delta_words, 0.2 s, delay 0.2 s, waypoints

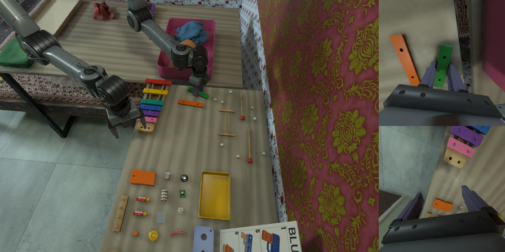R -221 672 429, 0 100 0, 91 0 41, 94. L 40 803 733, 0 100 0, 50 0 86, 32. Base. Camera 1618, 0 84 55, 100 0 0

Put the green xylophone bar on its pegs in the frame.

R down 1 L down 1 tipaway 0 close 32 B500500500
